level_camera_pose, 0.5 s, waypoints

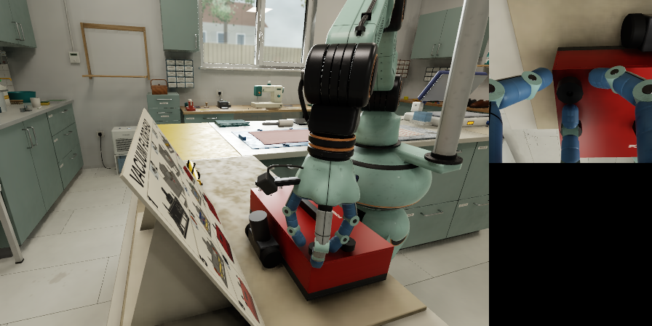R 118 251 335, 0 100 0, 24 0 97, 39, tips 0 -28 146, 24 15 147, -24 13 146. Base. Camera 353, 1 33 94, 100 -2 0
R529563334500600500524500597039t500500500i500500500m500500500 B500500500

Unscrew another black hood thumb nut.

R529563334500600500524501597025t500509500i494495500m506497500
